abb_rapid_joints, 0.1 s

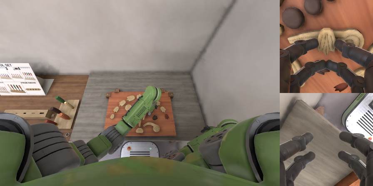R joints 64 -37 39 103 132 133 -62, 192 -415 83, 1 1 -100, -64 77 0, 39, tips 18 -27 147, 18 28 147, -18 27 147, -18 -27 147. L joints -42 -4 32 76 133 132 -38, 373 -72 78, -3 -1 -100, 85 -52 -2, 22, tips 18 19 146, 18 -19 146, -18 -6 141, -18 5 142. Torso joints 825. Base. Head 0 60. Camera 97 -1 835, 50 0 -87, 0 -100 0
T_ROB_R: MoveAbsJ [63.6,-36.8,38.5,103.4,131.7,133.1,-62.3], vmax, fine, tool0;
T_ROB_R: g_MoveTo 39.2;
T_ROB_R: Set_thumb [18.2,-27.3,146.7];
T_ROB_R: Set_index [18.4,27.9,146.5];
T_ROB_R: Set_middle [-18.4,27.4,146.9];
T_ROB_R: Set_ring [-18.4,-27.3,146.9];
T_ROB_L: MoveAbsJ [-41.8,-4.3,32.1,76.0,132.9,132.3,-37.8], vmax, fine, tool0;
T_ROB_L: g_MoveTo 21.8;
T_ROB_L: Set_thumb [18.4,18.7,146.0];
T_ROB_L: Set_index [18.4,-19.2,146.2];
T_ROB_L: Set_middle [-18.4,-5.8,141.4];
T_ROB_L: Set_ring [-18.4,5.4,141.6];
Set_torso [825.1];
Set_base [0.0,0.0,0.0];
Set_head [0.0,60.3];

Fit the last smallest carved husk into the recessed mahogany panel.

T_ROB_R: MoveAbsJ [65.0,-37.4,38.5,103.8,130.9,133.2,-61.6], vmax, fine, tool0;
T_ROB_R: Set_thumb [18.2,-26.6,146.3];
T_ROB_R: Set_index [18.4,27.1,146.8];
T_ROB_R: Set_middle [-18.4,27.4,147.0];
T_ROB_R: Set_ring [-18.4,-27.2,146.9];
T_ROB_L: MoveAbsJ [-48.6,2.9,30.0,68.7,137.9,129.2,-48.4], vmax, fine, tool0;
T_ROB_L: g_MoveTo 6.9;
T_ROB_L: Set_thumb [18.4,1.5,139.1];
T_ROB_L: Set_index [18.4,5.0,136.2];
T_ROB_L: Set_middle [-18.4,4.3,136.4];
T_ROB_L: Set_ring [-18.4,-4.6,136.6];
Set_base [0.2,-0.1,0.0];
